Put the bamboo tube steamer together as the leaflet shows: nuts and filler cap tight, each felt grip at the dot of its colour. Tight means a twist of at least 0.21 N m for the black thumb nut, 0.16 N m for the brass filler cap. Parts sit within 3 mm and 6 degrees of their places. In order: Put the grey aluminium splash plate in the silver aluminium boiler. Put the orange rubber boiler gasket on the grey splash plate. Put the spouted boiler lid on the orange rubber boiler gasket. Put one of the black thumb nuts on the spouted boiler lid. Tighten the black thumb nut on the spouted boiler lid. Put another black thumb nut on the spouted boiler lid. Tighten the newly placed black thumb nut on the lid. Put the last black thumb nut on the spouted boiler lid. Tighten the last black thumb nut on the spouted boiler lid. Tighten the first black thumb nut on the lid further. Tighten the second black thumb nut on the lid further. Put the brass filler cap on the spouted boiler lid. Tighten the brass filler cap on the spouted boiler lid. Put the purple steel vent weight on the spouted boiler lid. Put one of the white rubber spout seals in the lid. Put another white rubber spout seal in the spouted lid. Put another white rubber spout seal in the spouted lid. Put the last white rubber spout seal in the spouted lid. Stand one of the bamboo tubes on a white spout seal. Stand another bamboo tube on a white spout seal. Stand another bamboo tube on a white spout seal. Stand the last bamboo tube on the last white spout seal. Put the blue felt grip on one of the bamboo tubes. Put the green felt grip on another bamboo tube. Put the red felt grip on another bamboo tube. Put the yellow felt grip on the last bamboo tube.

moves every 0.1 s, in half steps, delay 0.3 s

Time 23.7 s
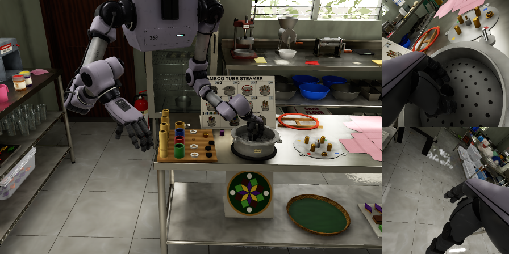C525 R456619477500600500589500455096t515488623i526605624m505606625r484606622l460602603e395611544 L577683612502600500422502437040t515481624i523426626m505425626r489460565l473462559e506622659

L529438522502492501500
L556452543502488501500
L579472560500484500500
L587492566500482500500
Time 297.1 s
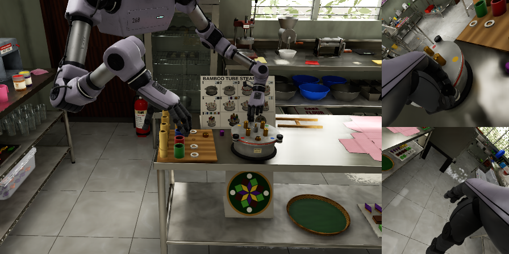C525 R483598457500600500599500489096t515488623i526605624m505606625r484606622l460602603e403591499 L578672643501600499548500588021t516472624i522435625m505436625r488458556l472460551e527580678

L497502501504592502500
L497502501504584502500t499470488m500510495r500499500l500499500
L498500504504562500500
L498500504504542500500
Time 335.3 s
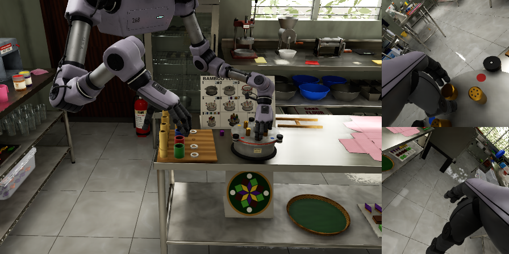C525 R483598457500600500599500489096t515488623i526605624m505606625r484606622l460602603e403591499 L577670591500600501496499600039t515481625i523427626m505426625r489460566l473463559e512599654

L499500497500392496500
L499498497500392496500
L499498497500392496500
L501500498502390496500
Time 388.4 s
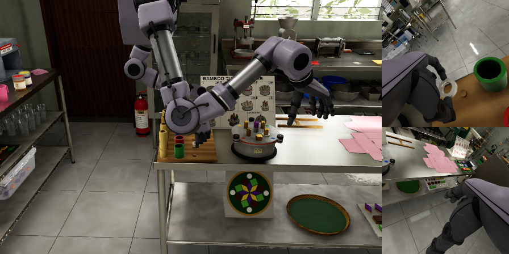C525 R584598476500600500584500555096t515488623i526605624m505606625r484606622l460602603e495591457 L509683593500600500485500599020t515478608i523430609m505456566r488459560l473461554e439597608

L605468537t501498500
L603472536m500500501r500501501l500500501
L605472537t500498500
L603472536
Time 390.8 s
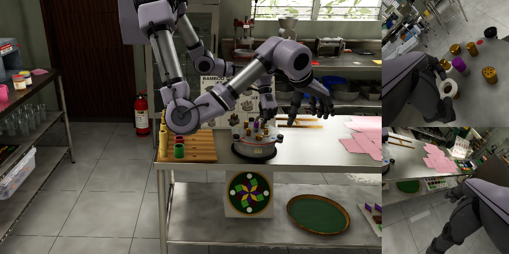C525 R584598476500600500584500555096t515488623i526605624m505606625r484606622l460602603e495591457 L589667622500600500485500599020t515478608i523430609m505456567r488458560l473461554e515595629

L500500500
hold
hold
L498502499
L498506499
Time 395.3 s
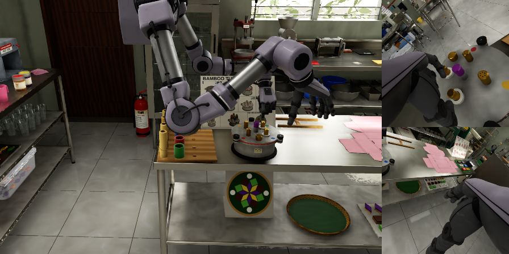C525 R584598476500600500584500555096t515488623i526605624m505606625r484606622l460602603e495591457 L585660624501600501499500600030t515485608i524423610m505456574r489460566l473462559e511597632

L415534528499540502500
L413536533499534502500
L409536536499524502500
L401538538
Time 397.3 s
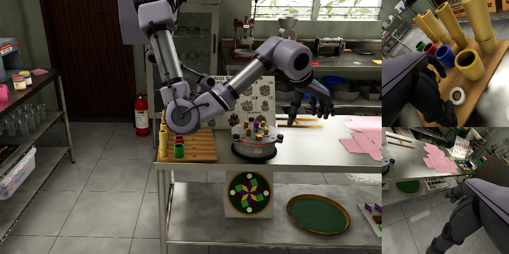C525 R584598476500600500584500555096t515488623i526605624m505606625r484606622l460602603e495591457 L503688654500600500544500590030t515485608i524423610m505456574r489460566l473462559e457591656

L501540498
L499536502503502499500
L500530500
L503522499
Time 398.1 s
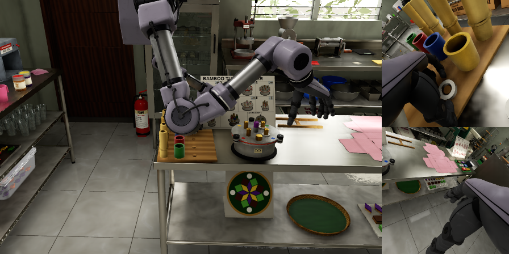C525 R584598476500600500584500555096t515488623i526605624m505606625r484606622l460602603e495591457 L504700653500600500545500589030t515485608i524423609m505456574r489460566l473462559e465597649

Lt501496500i500504500
Lt500495500i499505500
L502502501
Lt500495500i500504500
Li500504501
Li500504501
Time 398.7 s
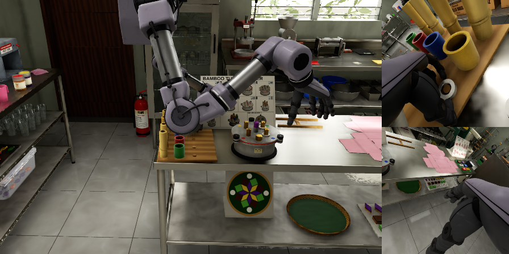C525 R584598476500600500584500555096t515488623i526605624m505606625r484606622l460602603e495591457 L504700654500600500545500589024t515481608i523427609m505456574r489460566l473462559e466597649

Lt500501500i500500501
L500500500t500499500i500502500m500500499r500500499l500500499
Lt500498499i500503499m500500497r500500497l500500497
hold
Lt501496499i500504499m500500497r500500497
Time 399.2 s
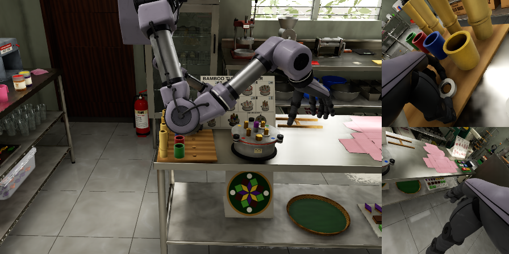C525 R584598476500600500584500555096t515488623i526605624m505606625r484606622l460602603e495591457 L504700654500600500545500589021t515479608i523429609m505456574r489460566l473462559e466597649

Lm500500497r500500497l500500498
L500492500m500500497l500500498
L501478498t500496499i500504499m500500497r500500497l500500498
L506464497500498500500m500500497r500500497l500499498
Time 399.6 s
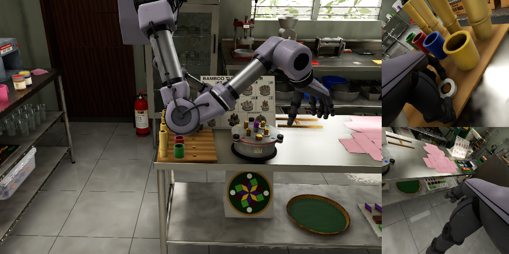C525 R584598476500600500584500555096t515488623i526605624m505606625r484606622l460602603e495591457 L504700654500600500545500589020t516478608i523430609m505456570r489459562l473462556e466597649

L515458490500494500500m500500497l500499498
L532454478500490500500
L546454463500486500500t501496500m500499498r500499499l500499499
L562454451498484499500
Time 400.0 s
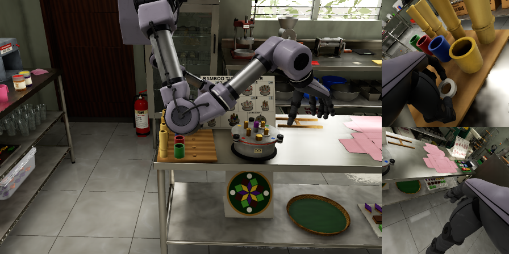C525 R584598476500600500584500555096t515488623i526605624m505606625r484606622l460602603e495591457 L505695653500600501544499590020t515478608i523430609m505456566r489459559l473461554e462596651

L570456440497482501500
L575460435497480501500
L578462433500478500500
L575462435500476500500
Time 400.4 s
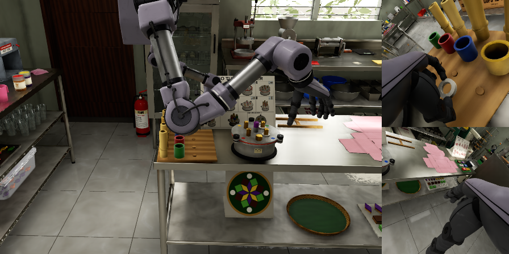C525 R584598476500600500584500555096t515488623i526605624m505606625r484606622l460602603e495591457 L517684643500600501533500594020t515478608i523430609m505455564r488458558l472460552e461595651

L576462436500476500500
L576462438500476500500
L577462435498476499500
L579462435498478499500
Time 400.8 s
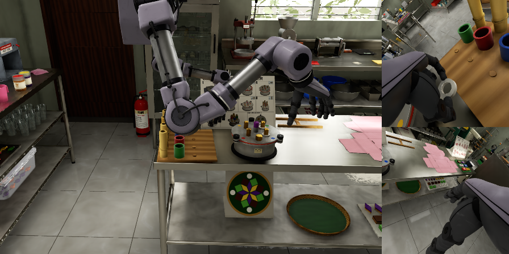C525 R584598476500600500584500555096t515488623i526605624m505606625r484606622l460602603e495591457 L531677631500600500519500598020t515478608i523430609m505455564r488458558l472460552e465599646

L584462436501478498500
L583466437501478498500
L578468437500480500500
L570476444500484500500
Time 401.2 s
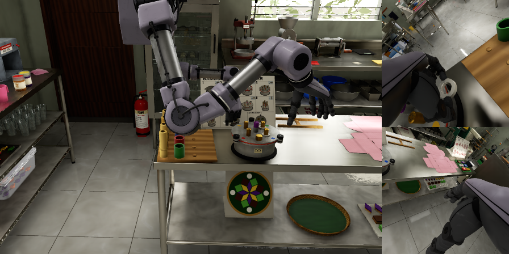C525 R584598476500600500584500555096t515488623i526605624m505606625r484606622l460602603e495591457 L548669618500600500502500600020t515478608i523430609m505455564r488458558l472460552e473603636

L561490449500486500500
L546508461500490500500
L528524476
L514526491501498498500
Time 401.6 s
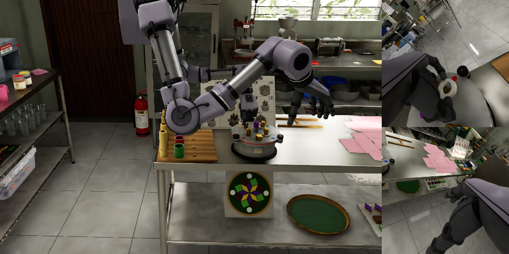C525 R584598476500600500584500555096t515488623i526605624m505606625r484606622l460602603e495591457 L564663606500600500489500599020t515478608i523430609m505455564r488458558l472460552e484605623

L504514497
hold
hold
hold
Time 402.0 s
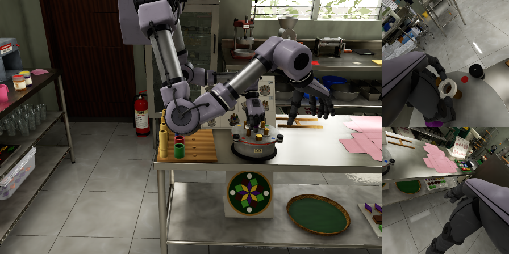C525 R584598476500600500584500555096t515488623i526605624m505606625r484606622l460602603e495591457 L569667601500600500485500599020t515478608i523430609m505455564r488458558l472460552e491605616

hold
L497504501
L497506501
L498510499
L500510500
L500512500
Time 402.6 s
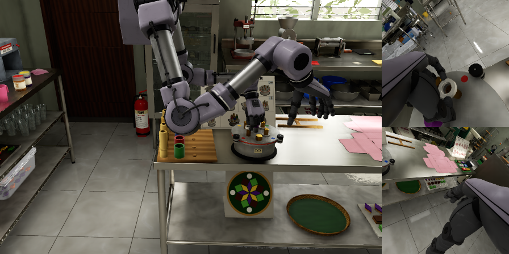C525 R584598476500600500584500555096t515488623i526605624m505606625r484606622l460602603e495591457 L569668601500600500485500599020t515478608i523430609m505455564r488458558l472460552e491605616

L500512500
L500512500
L500512500
L500512500
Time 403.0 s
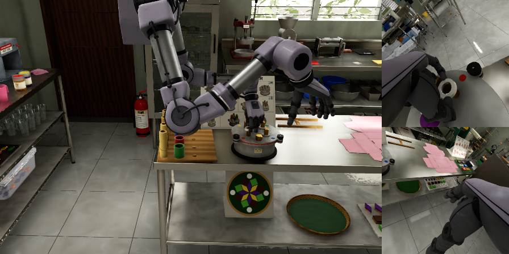C525 R584598476500600500584500555096t515488623i526605624m505606625r484606622l460602603e495591457 L569670601500600500485500599020t515478608i523430609m505455564r488458558l472460552e491605616

L498510499
L498510499
L498512499
L498514499
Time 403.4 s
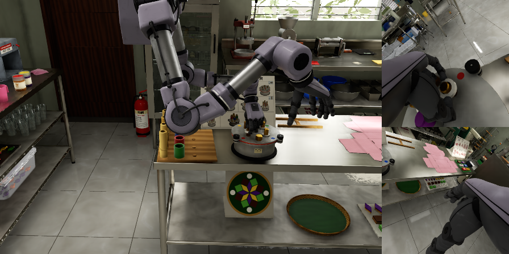C525 R584598476500600500584500555096t515488623i526605624m505606625r484606622l460602603e495591457 L569672601500600500485500599020t515478608i523430609m505455564r488458558l472460552e492605616

L498510499
hold
L498502499
hold
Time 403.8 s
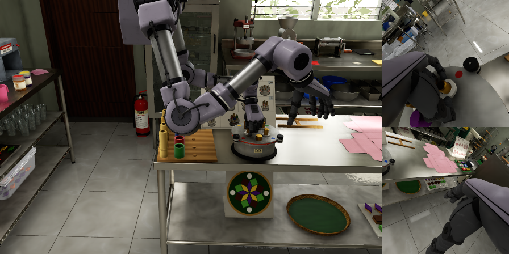C525 R584598476500600500584500555096t515488623i526605624m505606625r484606622l460602603e495591457 L569675601500600500485500599020t515478608i523430609m505455564r488458558l472460552e492605616

hold
Lt500498500i500502500
Lt501500500i500501500
Lt500501500i500499500
L500500500
Lt500501500i500499500
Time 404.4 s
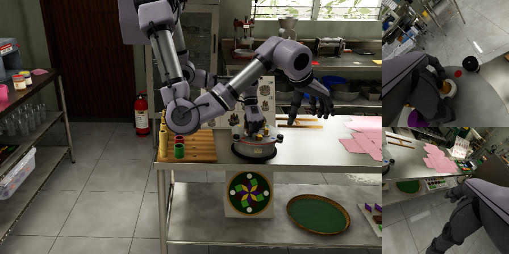C525 R584598476500600500584500555096t515488623i526605624m505606625r484606622l460602603e495591457 L569675601500600500485500599021t515478609i523430609m505455564r488458558l472460552e492605616

Lt500502500i500498500
Lt500506501i500495500m500500501
Lt501507500i501494500m500501505r500501504l500501503
Lt501504500m500500506r500501506l500501504
Lm500500506l500501505
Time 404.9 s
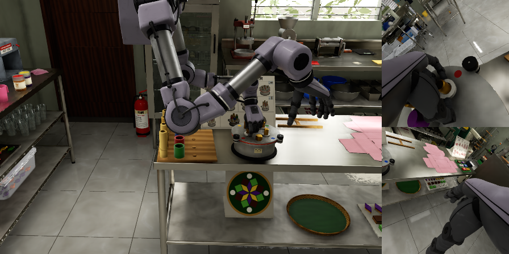C525 R584598476500600500584500555096t515488623i526605624m505606625r484606622l460602603e495591457 L569675601500600500485500599024t515480609i523428609m505455564r488458558l472460552e492605616

Lm500500505r500500504l500501504
L497500501m500501504r500500503l500501503
L496490500m500501503
L496476500
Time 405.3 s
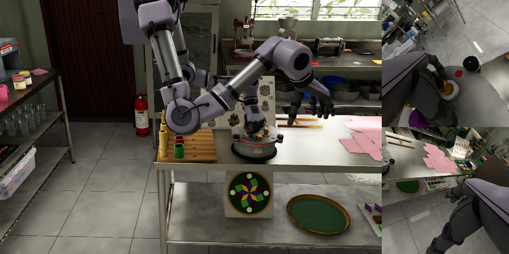C525 R584598476500600500584500555096t515488623i526605624m505606625r484606622l460602603e495591457 L569675601500600500485500599031t516485609i524423609m505456569r489460563l473461556e492605616

L496460500m500500501
L501448503
L501440503
L500434500
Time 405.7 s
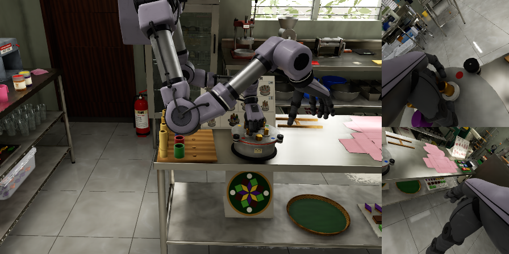C525 R584598476500600500584500555096t515488623i526605624m505606625r484606622l460602603e495591457 L568672601500600500485500599031t516485609i524423609m505457574r489460566l473462559e491605616

L501444498
L500472500
hold
hold
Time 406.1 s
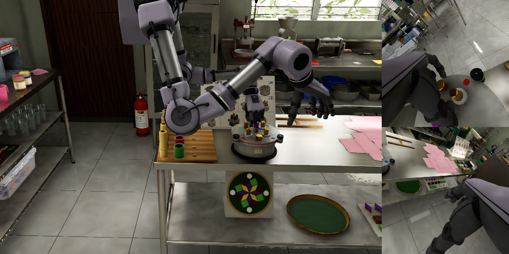C525 R584598476500600500584500555096t515488623i526605624m505606625r484606622l460602603e495591457 L568660601500600501485500599031t516485609i524423609m505456574r489460566l473462559e489605617

hold
B498496500
B494485500
B488469500
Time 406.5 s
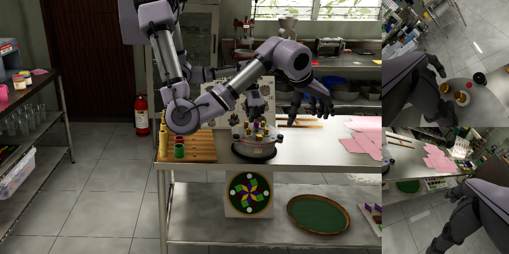C525 R584598476500600500584500555096t515488623i526605624m505606625r484606622l460602603e495591457 L568657601500600500485500599031t516485609i524423609m505456574r489460566l473462559e489605617

L497502492 B483457500
B481452500
B482456501
B486467501
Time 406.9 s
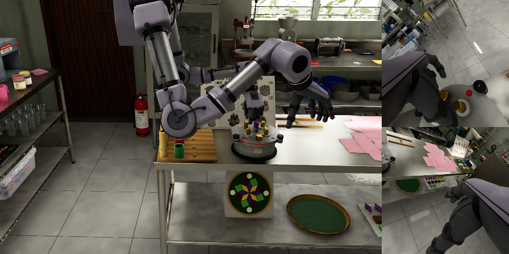C525 R579598466500600500584500555096t515488623i526605624m505606625r484606622l460602603e491591446 L564656591500600500485500599031t516485609i524423609m505456574r489460566l473462559e484605606

B493483500
hold
hold
hold
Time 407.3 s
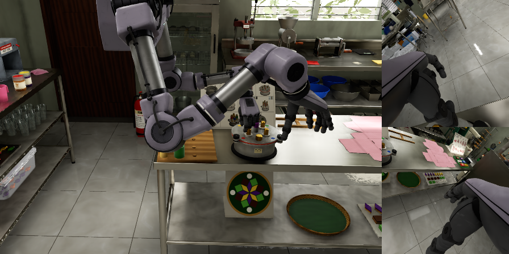C525 R573598451500600500583500555096t515488623i526605624m505606625r484606622l460602603e485591433 L557657576500600500485500599031t516485609i524423609m505456574r489460566l473462559e478605593

hold
hold
hold
L492504511500484500500
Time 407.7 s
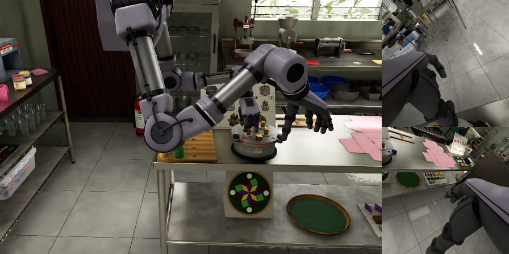C525 R573598452500600500583500555096t515488623i526605624m505606625r484606622l460602603e485591432 L558657577500600500485500599031t516485609i524423609m505456574r489460566l473462559e478605592

L485508524500468500500
L480512530500462500500
L484508526500462500500
L485508524500462500500
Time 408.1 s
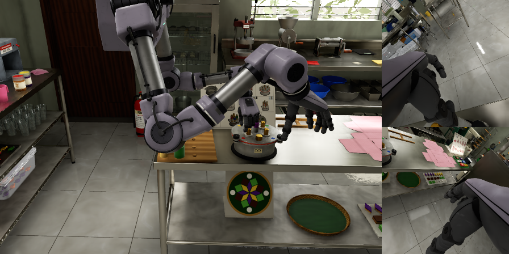C525 R573598452500600500583500555096t515488623i526605624m505606625r484606622l460602603e485591432 L557657578500600500477500597031t516485609i524423609m505456574r489460566l473462559e477605593

L483508523500462500500
L485508524501462498500
L485508524501460498500
L485508524500462500500
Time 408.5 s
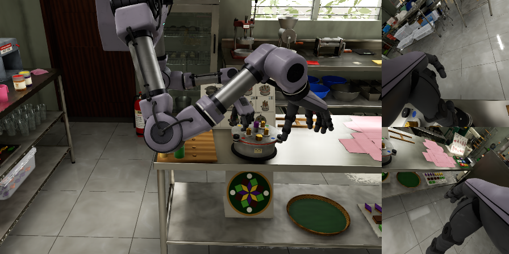C525 R573598452500600500583500555096t515488623i526605624m505606625r484606622l460602603e485591432 L553659584499600500449499586031t516485609i524423609m505456574r489460566l473462559e464605598

L486506522500462500500
L486506522500462500500
L487508520501462498500
L489508521501462498500
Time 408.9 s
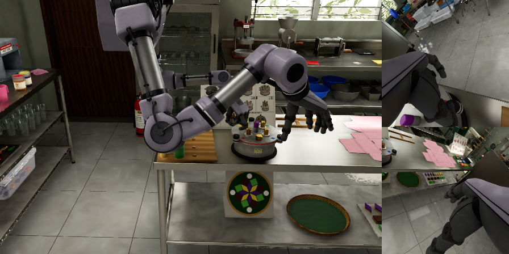C525 R573598452500600500583500555096t515488623i526605624m505606625r484606622l460602603e485591432 L550660589499600500429499570031t516485609i524423609m505456574r489460566l473462559e457605600

L488506519500462500500
L488508519500462500500
L487508520502462501500
L487508520502462501500
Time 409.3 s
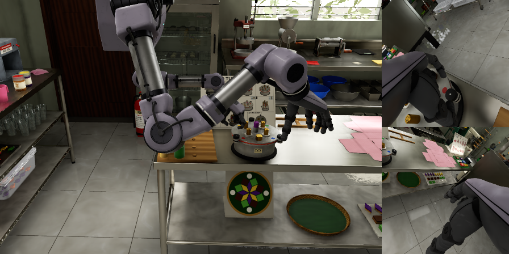C525 R573598452500600500583500555096t515488623i526605624m505606625r484606622l460602603e485591432 L548662593500600500412500548031t516485609i524423609m505456574r489460566l473462559e449604598

L488508519501462498500
L488508519501462498500
L486508518502462501500
L488506519502460501500
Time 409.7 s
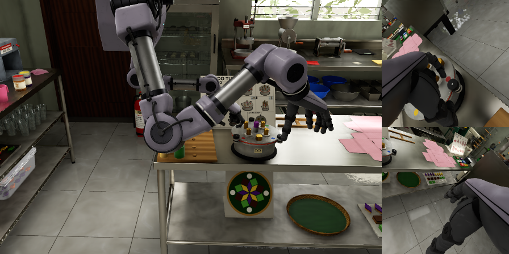C525 R573598452500600500583500555096t515488623i526605624m505606625r484606622l460602603e485591432 L545663597499600500402499522031t516485609i524423609m505456574r489460566l473462559e444603595

L488506519501460498500
L488506519501462498500
L488506519502464501500
L488506519502462501500
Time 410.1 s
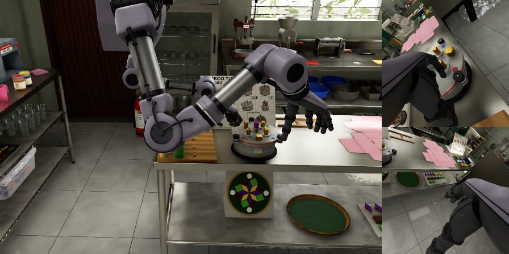C525 R573598452500600500583500555096t515488623i526605624m505606625r484606622l460602603e485591432 L542665602500600500401500490031t516485609i524423609m505456574r489460566l473462559e439602589

L488508519500462500500
L488508519500462500500
L487506520500460500500
L488506519500462500500
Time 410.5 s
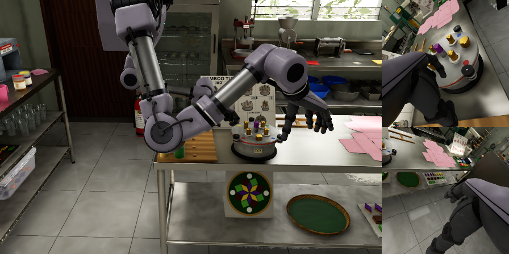C525 R573598452500600500583500555096t515488623i526605624m505606625r484606622l460602603e485591432 L540666605500600500406500466031t516485609i524423609m505456574r489460566l473462559e438601587

L487508520502462501500
L489508521502462501500
L489508521500460500500
L487508520500460500500
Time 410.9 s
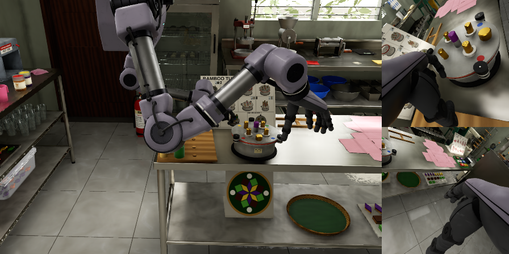C525 R573598452500600500583500555096t515488623i526605624m505606625r484606622l460602603e485591432 L537668610500600500421499439031t516485609i524423609m505456574r489460566l473462559e439601585

L487506520502460501500
L487506520502462501500
L487506520500462500500
L486508522500462500500
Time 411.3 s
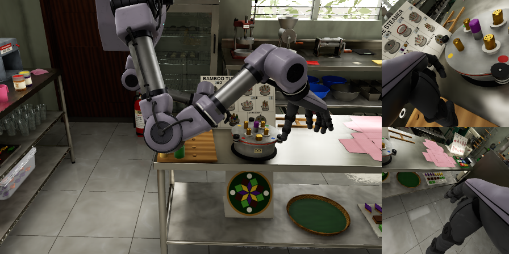C525 R573598452500600500583500555096t515488623i526605624m505606625r484606622l460602603e485591432 L534669614500600500442500419031t516485609i524423609m505456574r489460566l473462559e441602584

L486508522502462501500
L485508524502462501500
L485508524500462500500
L483510523500462500500
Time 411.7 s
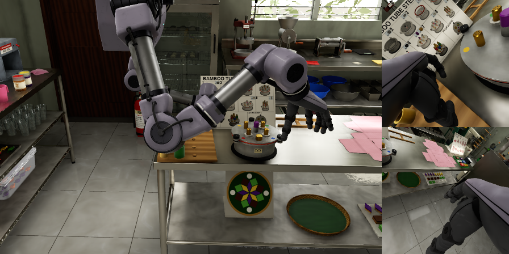C525 R573598452500600500583500555096t515488623i526605624m505606625r484606622l460602603e485591432 L531671619500600500466500406031t516485609i524423609m505456574r489460566l473462559e444603585

L485510524501462503500
L486508527501462503500
L482508534500464500500
L469514549500472500500
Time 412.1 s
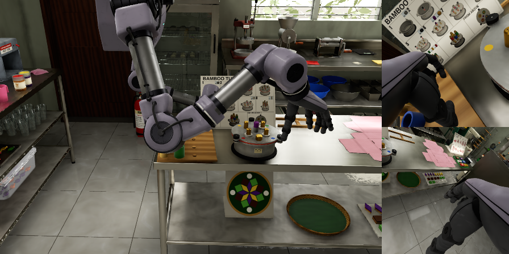C525 R573598452500600500583500555096t515488623i526605624m505606625r484606622l460602603e485591432 L528673624500600500494500400031t516485609i524423609m505456574r489460566l473462559e448604588

L456520570500484500500
L445524587
L441528595500498500500
L441530595
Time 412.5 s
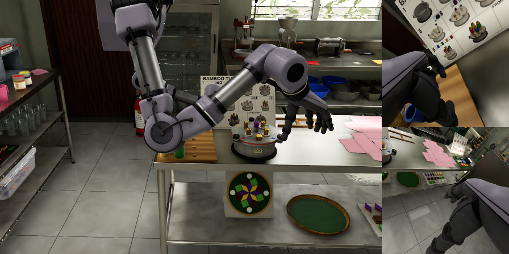C525 R573598452500600500583500555096t515488623i526605624m505606625r484606622l460602603e485591432 L522676634500600500514500401031t516485609i524423609m505456574r489460566l473462559e448604596

L444530590
L442532589
L442532589
L441530591
